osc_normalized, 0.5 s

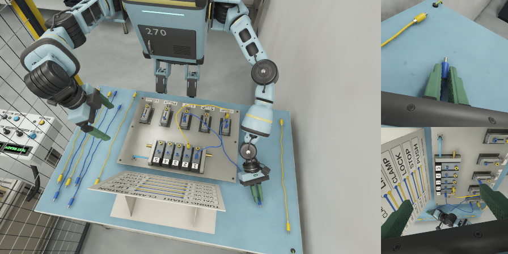R 622 -84 338, -9 36 -93, -97 -24 1, 110. L 707 485 9, 77 34 -54, 41 -91 0, 12. Base. Camera 944 226 911, -51 -7 -86, -15 99 1

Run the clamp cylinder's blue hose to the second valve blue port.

[0.000, 0.000, 0.000, 0.000, 0.000, 0.000, -1.00, -0.007, -0.011, 0.161, -0.020, 0.032, 0.013, 0.99, 0.000, 0.000, 0.000]
